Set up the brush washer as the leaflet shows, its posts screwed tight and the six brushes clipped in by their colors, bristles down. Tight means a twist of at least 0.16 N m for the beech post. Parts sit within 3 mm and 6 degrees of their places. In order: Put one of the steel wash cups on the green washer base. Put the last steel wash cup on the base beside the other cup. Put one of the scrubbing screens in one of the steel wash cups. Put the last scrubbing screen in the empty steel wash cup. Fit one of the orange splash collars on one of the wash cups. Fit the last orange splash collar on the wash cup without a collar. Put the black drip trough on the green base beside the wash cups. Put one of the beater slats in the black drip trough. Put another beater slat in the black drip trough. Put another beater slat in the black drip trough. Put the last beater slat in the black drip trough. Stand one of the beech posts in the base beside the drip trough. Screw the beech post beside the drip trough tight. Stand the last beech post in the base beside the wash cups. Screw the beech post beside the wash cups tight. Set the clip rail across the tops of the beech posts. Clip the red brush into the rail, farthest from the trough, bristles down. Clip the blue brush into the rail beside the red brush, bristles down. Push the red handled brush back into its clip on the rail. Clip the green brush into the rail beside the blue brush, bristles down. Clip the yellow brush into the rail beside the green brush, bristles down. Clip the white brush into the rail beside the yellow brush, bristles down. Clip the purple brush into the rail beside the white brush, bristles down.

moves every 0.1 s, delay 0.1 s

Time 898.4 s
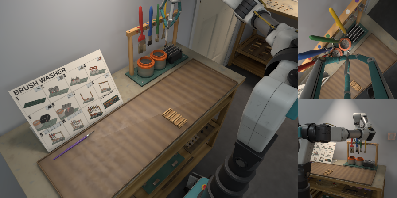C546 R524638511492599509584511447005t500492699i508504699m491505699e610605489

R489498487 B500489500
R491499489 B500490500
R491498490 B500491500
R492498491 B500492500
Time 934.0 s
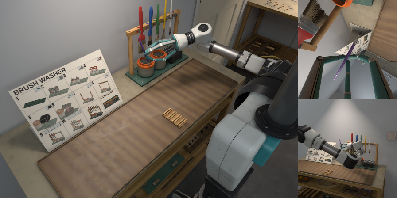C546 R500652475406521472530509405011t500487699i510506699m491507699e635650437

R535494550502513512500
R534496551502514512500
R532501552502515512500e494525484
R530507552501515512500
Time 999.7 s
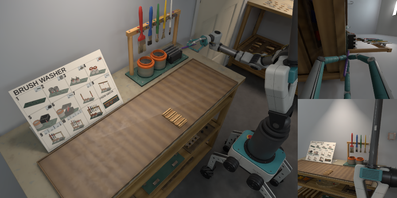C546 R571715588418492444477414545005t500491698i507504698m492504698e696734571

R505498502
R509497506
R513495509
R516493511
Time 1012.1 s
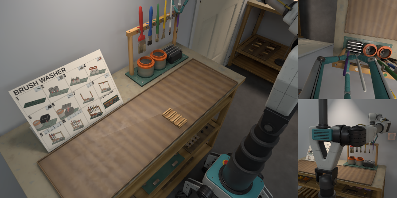C546 R541637555501600509410505457005t500491698i507504698m493504697e620588520

hold
hold
R500499497
hold
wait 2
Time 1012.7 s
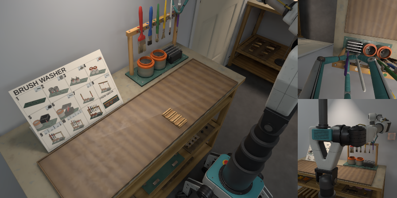C546 R541637555501600509410505457005t500491698i508505698m493505698e620588520

hold
R500499499499500500500
R499499500
R498499502498500501500
R497498503498500501500
R497498504
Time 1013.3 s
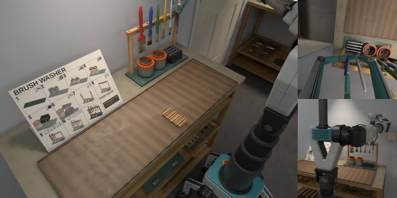C546 R541637555501600508410504457005t500491698i508505698m493505698e620588519

R497498503
hold
R498498501
R498498501
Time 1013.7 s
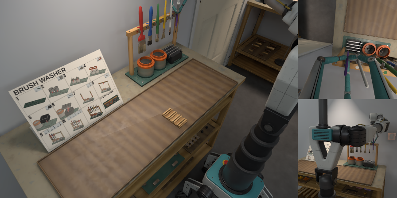C546 R539637557500600506410503457005t500491698i508505698m493505698e618588518

hold
R499499500
hold
R500499500
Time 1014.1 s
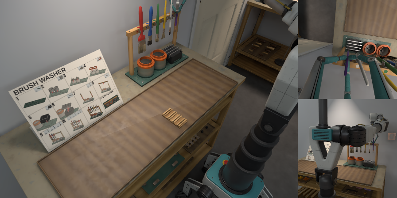C546 R539637557500600507410503457005t500491698i508505698m493505698e616587517

R499499499
hold
R499498499
hold
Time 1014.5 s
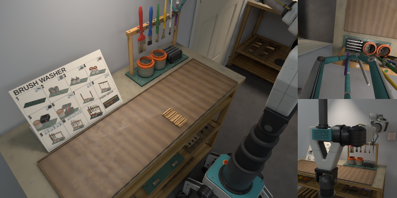C546 R539637558500600507410503457005t500491698i508505698m493505698e616587517

hold
R499499499
hold
hold
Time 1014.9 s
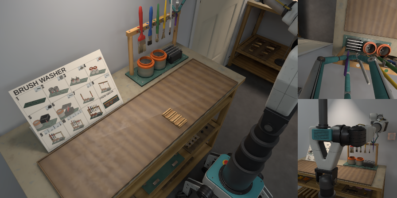C546 R538637558500600507410503457005t500491698i508505698m493505698e615587517

R500499499
R500498499
hold
hold
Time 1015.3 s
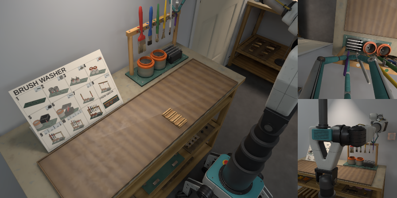C546 R538637559500600507410503457005t500491698i508505698m493505698e615587517

hold
Ri492497497m507494497
R500499498
hold
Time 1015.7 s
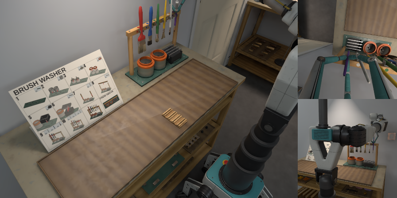C546 R538637559500600507410503457005t500491698i507505698m493505698e615587516

hold
hold
hold
hold
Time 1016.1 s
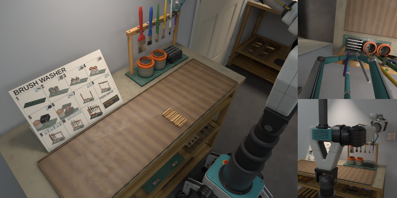C546 R538637559500600507410503457005t500491698i507505698m492504698e615587516

hold
Rm508496497
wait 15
R500499499
hold
hold
R500499498
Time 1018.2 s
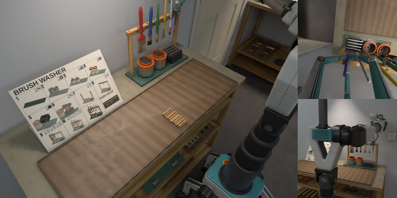C546 R538637559500600507410503457005t500491698i507505698m492505698e614587516

hold
hold
hold
hold
hold
Ri493496498m509496497
R500499498
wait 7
Rt500504498i495497498m506497498
Rt500503499i496498499m505498499
Rt500502499i497499499m504499499
hold
Rt500502499
Ri498499499m503499498
Rt500501500m503499499
hold
hold
Ri499500500m502500500
Rt500501500m501500500
Ri500501500
Rt500499500
R500499498t500501500i499500500
hold
Rt500501500i499498500m501499500
hold
hold
Ri498500500
hold
hold
hold
Ri499499499
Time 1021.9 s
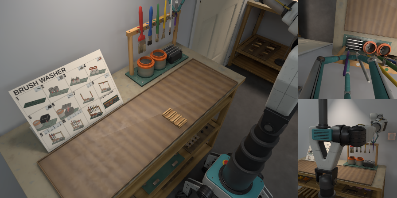C546 R538637559500600507410503457008t500489699i509505699m492506699e614587516

hold
hold
hold
Rt500501500
Ri499500500
hold
Rm501500500
Rt500500501i500499500m500501500
hold
hold
Rt500501499i499499500m500499500
hold
hold
Rt500501500
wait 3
Rt500500499i500499500
Rt500499500i501500500m499500500
Rt500498500i501501500m498501500
Rt500497500i502502500
Ri502502500m498502500
Rt500498500i503501500m498502500
Ri502501500m498501500
Rt500494500i506503500m494503500
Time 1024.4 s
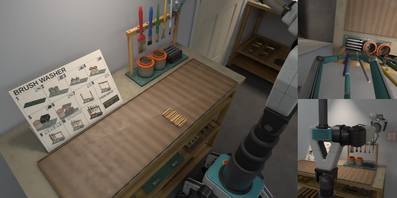C546 R538637559500600507410503457014t500486699i511507699m489507699e614587516

hold
hold
Rm498501501
Rt500500501
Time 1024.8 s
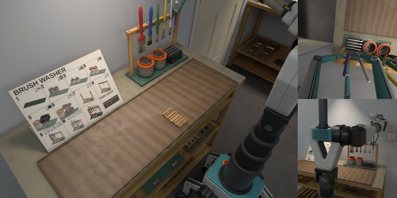C546 R538637559500600507410503457027t500480699i517510699m483510699e614587516

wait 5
R500496497t500497500i503501501m498501500
R500493498t500498500
R501488498t500496499i504502500m496502499
R501485498501500501500t500499500i501501500m499501500
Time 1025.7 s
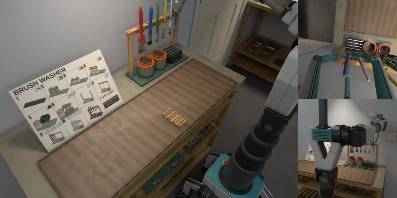C546 R537636559500600507410503457032t500478700i520511700m481511700e614586516

R502480497502500502500t500497500i502502500m498501500
R502477496503500503500i501501500
R502473496503500503500t500499500
R501472496504500504500t500499500i501501500m498501500
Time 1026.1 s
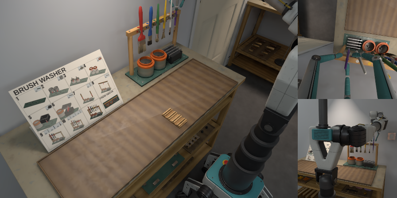C546 R538630559498600509410502457037t500474700i522512700m479512700e615584516

R500470497505500504500
R501469498505500505500t500498500i502501500m498501500
R503470498505500505500
R504471497505500506500t500498500i502501500m499501500
